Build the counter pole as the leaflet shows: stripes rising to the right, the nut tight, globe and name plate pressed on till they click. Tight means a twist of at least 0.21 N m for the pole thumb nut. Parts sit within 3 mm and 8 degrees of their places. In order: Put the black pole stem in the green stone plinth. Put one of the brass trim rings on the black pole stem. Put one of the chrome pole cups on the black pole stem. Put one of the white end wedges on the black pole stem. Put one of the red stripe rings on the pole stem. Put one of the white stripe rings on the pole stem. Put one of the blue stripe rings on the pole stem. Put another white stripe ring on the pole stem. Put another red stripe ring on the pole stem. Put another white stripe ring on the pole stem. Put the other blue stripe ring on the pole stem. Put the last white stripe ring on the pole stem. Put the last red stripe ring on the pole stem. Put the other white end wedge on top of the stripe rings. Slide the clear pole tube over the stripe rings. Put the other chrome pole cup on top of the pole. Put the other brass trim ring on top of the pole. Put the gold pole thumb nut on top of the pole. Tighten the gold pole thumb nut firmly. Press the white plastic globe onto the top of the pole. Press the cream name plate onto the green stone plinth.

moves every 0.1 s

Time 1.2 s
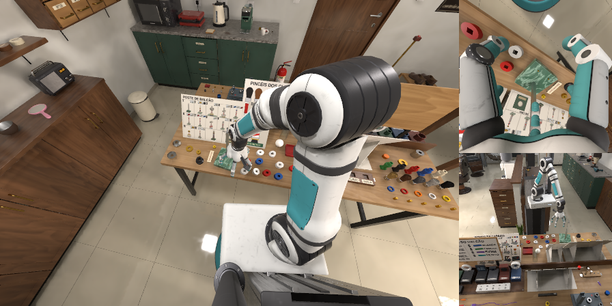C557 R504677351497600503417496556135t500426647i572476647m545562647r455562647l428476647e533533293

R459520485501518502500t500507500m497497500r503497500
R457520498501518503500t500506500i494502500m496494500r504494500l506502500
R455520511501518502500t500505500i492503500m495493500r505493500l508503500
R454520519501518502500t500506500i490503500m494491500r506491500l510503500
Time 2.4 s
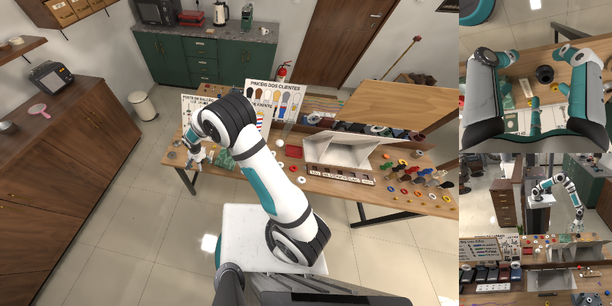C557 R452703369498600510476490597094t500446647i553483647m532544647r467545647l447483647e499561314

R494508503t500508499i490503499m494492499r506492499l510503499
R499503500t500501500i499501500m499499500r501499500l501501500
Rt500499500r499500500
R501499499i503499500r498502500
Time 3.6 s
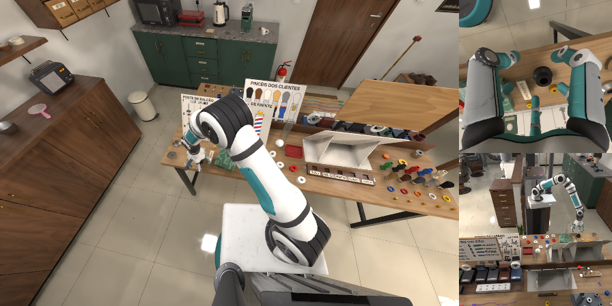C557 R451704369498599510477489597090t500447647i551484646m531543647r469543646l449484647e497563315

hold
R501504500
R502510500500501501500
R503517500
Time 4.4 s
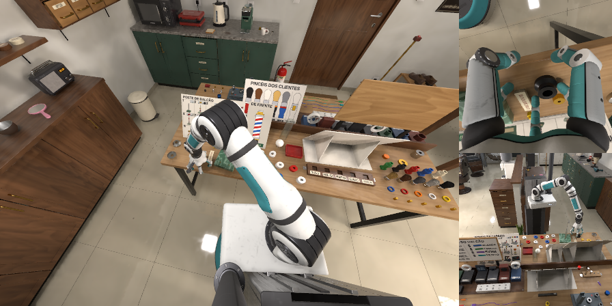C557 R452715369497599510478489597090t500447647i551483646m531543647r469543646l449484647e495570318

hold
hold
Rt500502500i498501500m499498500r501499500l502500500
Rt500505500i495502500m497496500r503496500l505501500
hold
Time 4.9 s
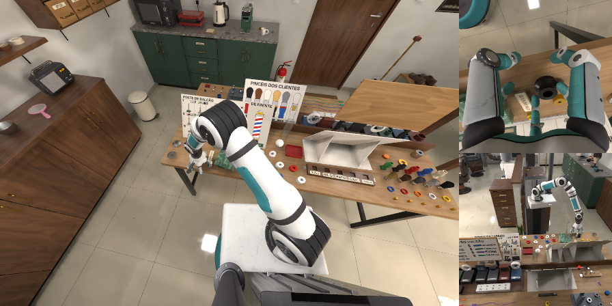C557 R452715369497599510478489597085t500450647i548485647m529541647r470541647l452484647e495570319

Rt500502500i498501500r501498500l502501500
Rt500507499i491503498m494492498r506492498l509503498
Rt500501500i498500500m499498500r501499500l502501500
Rt500506499i492502499m495494499r505494499l508503499
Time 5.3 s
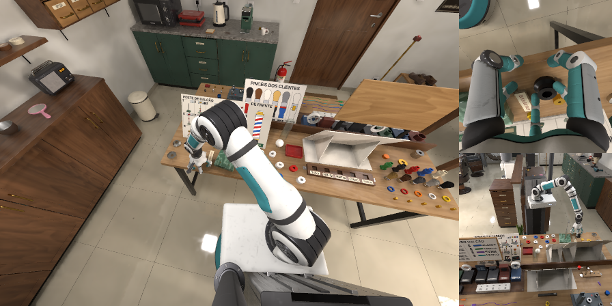C557 R452715369497599510478489597074t500454646i543486646m526536646r473536646l457486646e495570318

R501499500t500500501i500500501m500500501r500501501l500500501
R500498501t500504500i497501500m498497500r502497500l503501500
R500498502t500504501i497501501m497497501r502497501l504501501
R500498502t500505500m497496500
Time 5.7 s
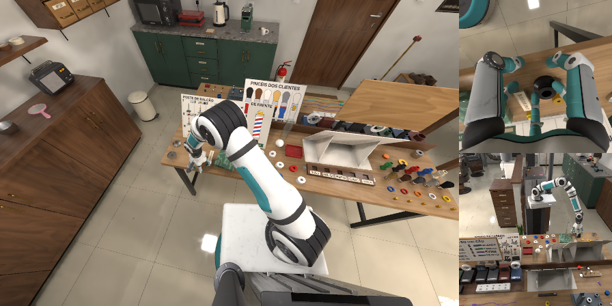C557 R452715370497599510478489597067t500459647i539487646m524533647r475534647l461487647e495570319

Rt500505500i496501500m497496500r503497500l505501500
Rt500502500i499501500m498499500l502501500
Rt500505499i493502498m494494498r506494498l507503498
Rt500510497i486505496m489487495r510488496l514505495
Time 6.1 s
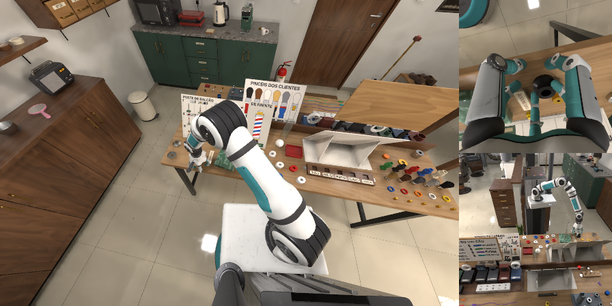C557 R451714371497599510478489597059t500464646i534489646m524529647r476530646l467489646e495570319

Rt500515495i480506493m485482492r514483493l520506492
Rt500498501i503499502m498503501r503501501l496498502
R501497499m501508502r501505502l489496504
R501495499i512496504m499513502r501507502
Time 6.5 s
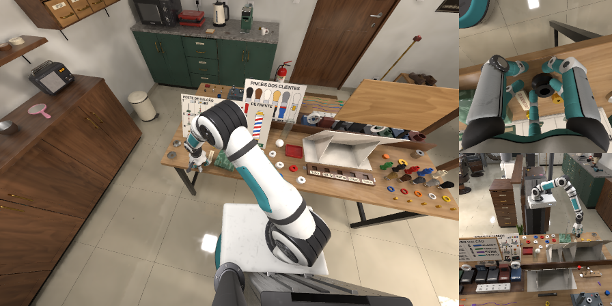C557 R452714371497599510478489597056t500466646i532490646m524527647r475528647l469490646e495570319

R501491499t500496501r503505500
R501488499m497505500r505504500
R501486499m496502500r506503500
R501487499r506501499
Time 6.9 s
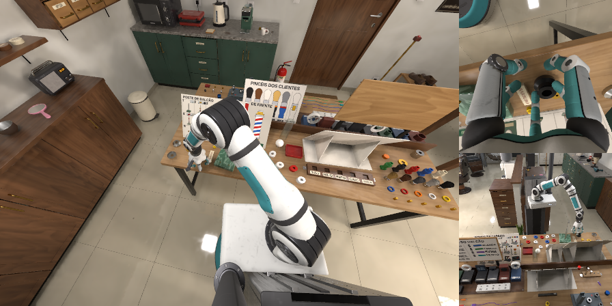C557 R452710370497599510478489597063t500463647i535489646m524534648r477533648l465488647e496567317

R501492499m495499499
Rm494498499
Rm494497499r506499499
Rm493496498r506498498
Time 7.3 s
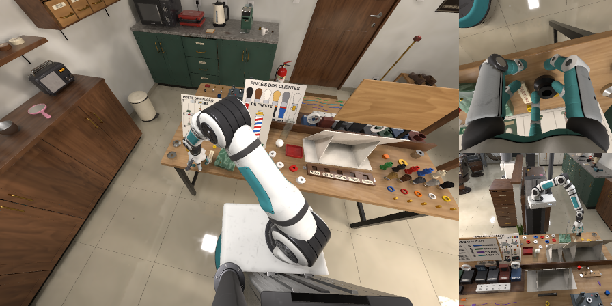C557 R452709370497599510478489597062t500463647i535489647m524533648r477532647l465488647e497566317

Rm493496498
Rm492496498r507497498
Rm492496498
Rm492496498r507497499
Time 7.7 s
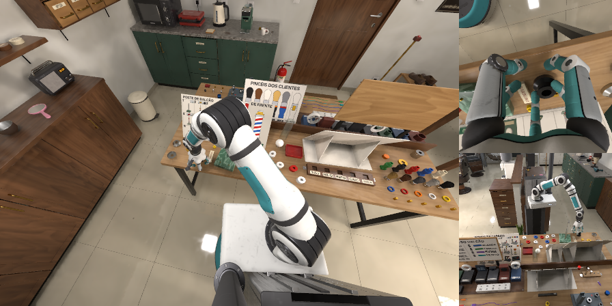C557 R452709370497599510478489597060t500463647i535489647m524531647r477531647l465488647e496566317

Rm491496498r508497499
Rr508497498
R501497500m491497498r509497498
R502491500500498500500
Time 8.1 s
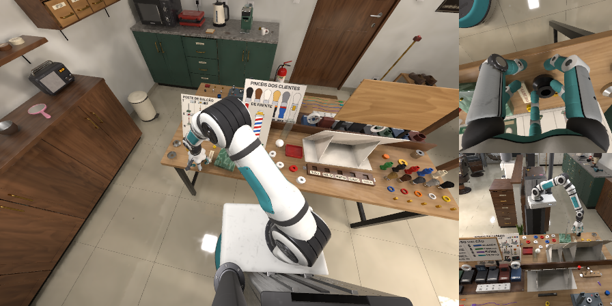C557 R452708371497599510478489597059t500463647i535489647m523529647r476530647l465488647e497566317

R504483500500496500500m491498498r510497498
R510471501500493500500m490498498
R515460502500489500500
R518452503500486500500r510498497
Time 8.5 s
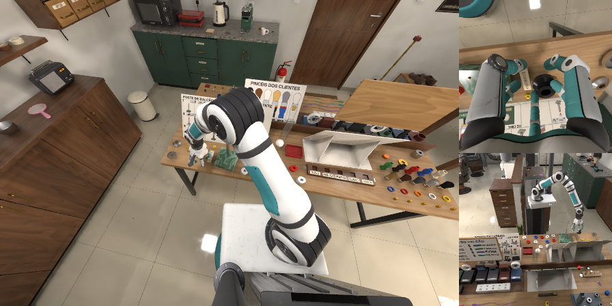C557 R456695372496599510465489593058t500463647i535489647m523529647r477529647l465488647e502558314

R519449502500485500500m489498497r511498497
R520448502500485500500
R520449503499484500500
R520449504499484499500m488498497
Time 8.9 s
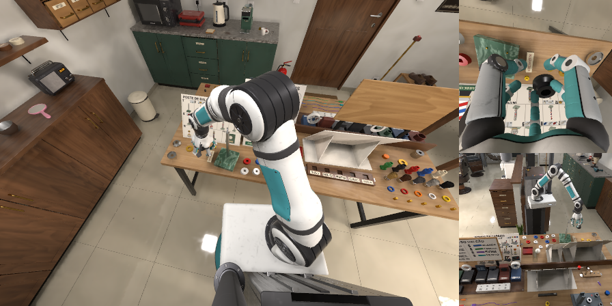C557 R464673373493599508445489583058t500463647i535488647m523529647r477529647l465488647e513545306

R521449504500484499500r512499497
R521448503500484500500
R520448503500484500500
R521449503500484500500m487499497
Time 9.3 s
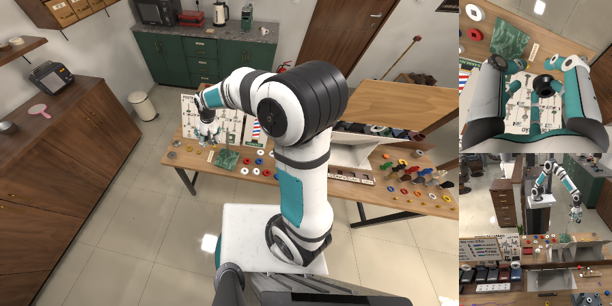C557 R472651375491599507427489567058t500463647i535488647m523529647r477529646l465488647e523537297

R523452504500484499500r513499498
R529460505500484499500
R536469507500484500500m487499497
R544479509499485500500m487499497r514498497
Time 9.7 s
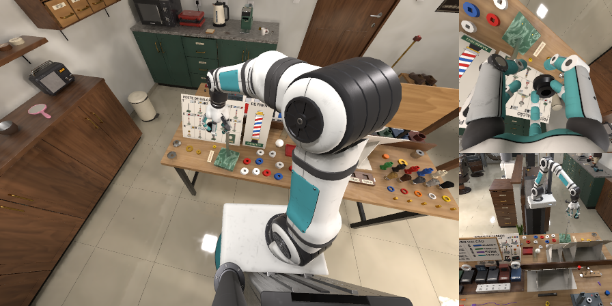C557 R485636378490599505413489548059t500463647i535489647m523530647r477530647l465488647e532533291

R549487509500485500500m486499497
R545494509500486500500
R536498506500489499500r515497496
R522502504500494499500
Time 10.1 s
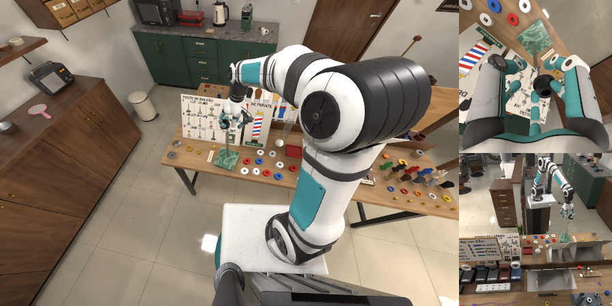C557 R502634381490599502406489531059t500463647i535488647m523530647r477530647l465488647e537531290

R511504502500497499500
R505505500
R503503499m485498497r516497496
Rm485498496
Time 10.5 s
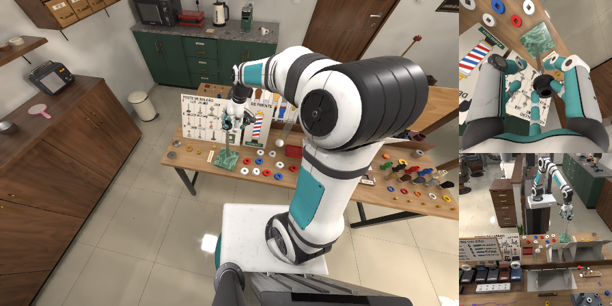C557 R504636382490599502405490530059t500463647i535488647m523530647r477530647l465488647e537532291

Rr516497495
hold
Rr516497495
Rm484498496
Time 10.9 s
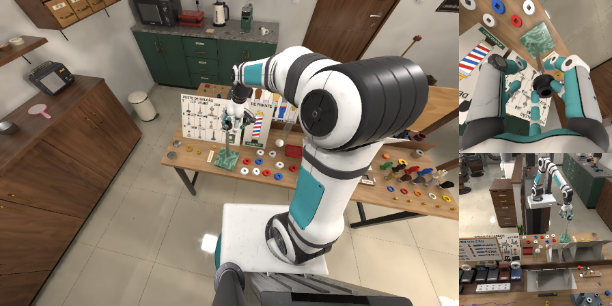C557 R504636382490600502405490530058t500463647i535488647m523530647r478529646l465488647e537532291

Rr516498496
hold
Rm483497496r517498496
R501500499501500501500m483497495
R501503499501500502500
R501507498501500503500
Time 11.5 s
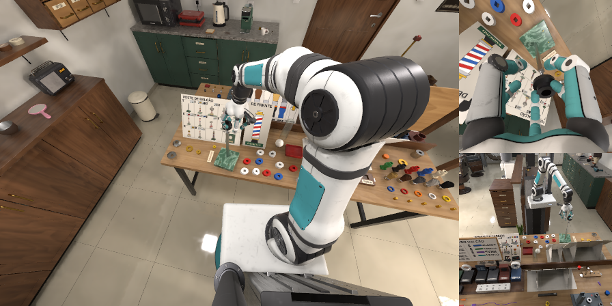C557 R504636382489599503405489530058t500463647i535489647m523530647r477529647l465488647e537532291

R501514499501500503500m483497495
R501521499501500503500m482497495r518498495
R502525499
R501527498501500501500
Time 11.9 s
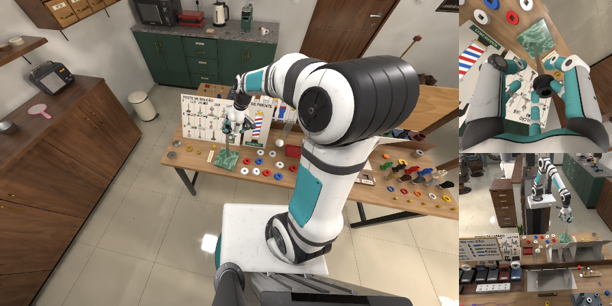C557 R504645382485599504406485529058t500463647i535488647m523530647r477530647l465488647e537533294

R501528498501500502500
R501529498501500503500
R502530499502500506500r519498495
R502533498503500507500m481497495
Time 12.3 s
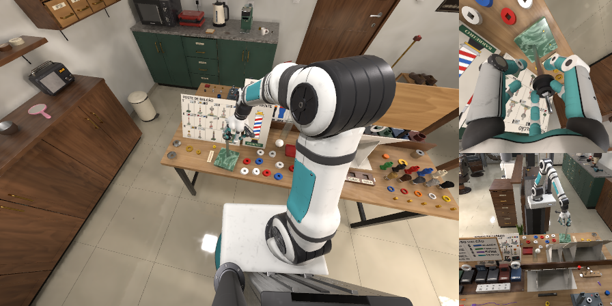C557 R504658382481598505406480529058t500463647i535488647m523530647r477529647l465488647e536535299

R502537498503500506500
R501540499502500504500
R501542499
R501543499r520499495
